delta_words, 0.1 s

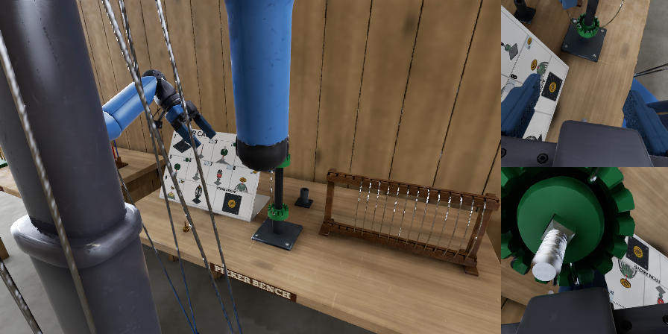R 54 346 798, 0 100 0, -95 0 -32, 5. L -151 252 813, 64 74 -21, -32 0 -95, 94. Base. Camera 1309, -1 40 92, 100 3 0

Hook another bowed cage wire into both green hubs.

R left 1 down 3 tipaway 0 close 5 L right 0
